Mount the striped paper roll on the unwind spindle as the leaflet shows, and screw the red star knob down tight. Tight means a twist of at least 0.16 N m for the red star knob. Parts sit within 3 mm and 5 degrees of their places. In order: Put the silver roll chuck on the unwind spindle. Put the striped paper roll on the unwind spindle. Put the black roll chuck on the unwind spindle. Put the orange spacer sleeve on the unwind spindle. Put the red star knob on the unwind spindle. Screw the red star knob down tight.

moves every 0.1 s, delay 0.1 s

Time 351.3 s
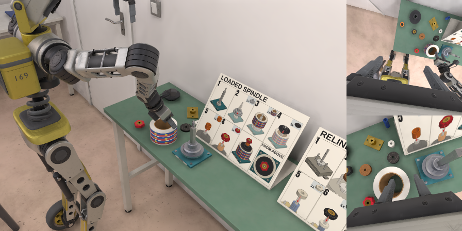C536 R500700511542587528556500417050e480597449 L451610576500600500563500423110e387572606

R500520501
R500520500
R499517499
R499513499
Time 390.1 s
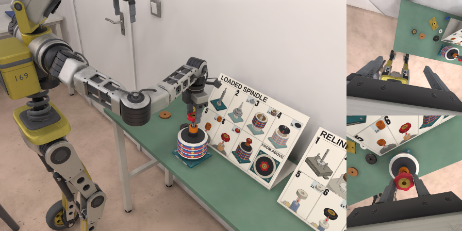C536 R522678491500600500546500411047e475629436 L451610576500600500563500423110e387572606

R500505501
R500505500
R500504500
R500502500
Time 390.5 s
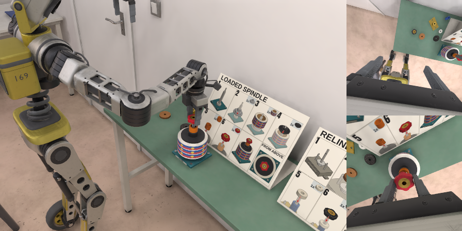C536 R522681491500600500546500411047e475629436 L451610576500600500563500423110e387572606

hold
R500500500
hold
R500501500
R500503500
R500506500
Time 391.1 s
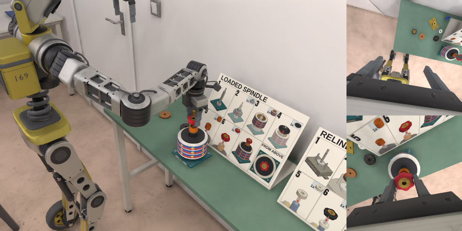C536 R522682491500600500546500411047e475629436 L451610576500600500563500423110e387572606

R501507500
R501507500
hold
R500502500500504500500
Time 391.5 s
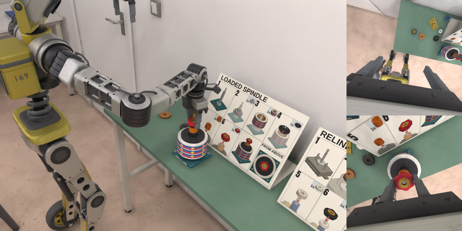C536 R522684491500600500546500411047e475630436 L451610576500600500563500423110e387572606

R500502500500522500500
R500502500500542500500
R500502500500551500500
R500502500500553500500
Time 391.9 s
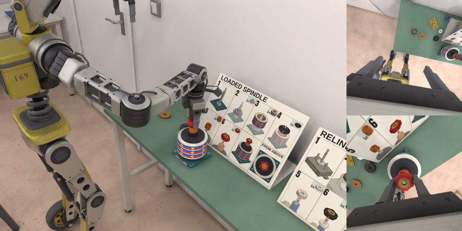C536 R522684491500600500505500400047e475630436 L451610576500600500563500423110e387572606

R500502501500553500500
R500502501500553500500
R500502500500554500500
R500502500500554500500e500499500
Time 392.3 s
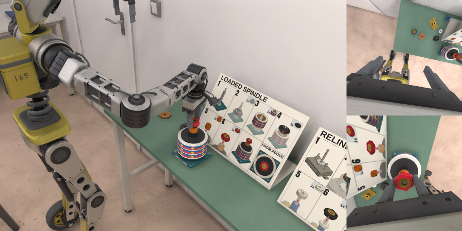C536 R522684491500600500433500426047e475631436 L451610576500600500563500423110e387572606

R500502500500553500500
R500502500500553500500
R500502500500553500500
R500501500500553500500
